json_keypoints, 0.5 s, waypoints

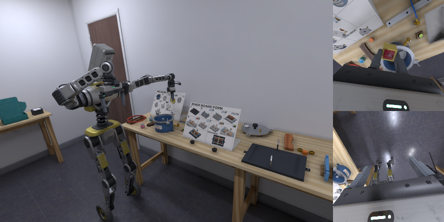R 499 -199 437, 0 0 -100, 0 -100 0, 110. L 325 557 259, 0 1 -100, 73 -69 0, 34. Base. Camera 1289 -723 699, -60 73 -33, 79 61 -9
{"right": {"points": [499.0, -199.2, 556.9, 499.0, -134.3, 436.8, 499.0, -264.3, 436.9]}, "left": {"points": [324.2, 556.1, 379.3, 344.4, 538.3, 259.3, 305.2, 575.4, 259.3]}, "base": [0.0, 0.0, 0.000]}

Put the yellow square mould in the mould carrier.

{"right": {"points": [498.9, -199.4, 557.0, 498.9, -134.5, 437.0, 498.9, -264.5, 437.1]}, "left": {"points": [341.4, 455.5, 339.0, 346.4, 434.2, 219.0, 336.2, 476.9, 219.0]}, "base": [-0.1, 0.0, 0.000]}
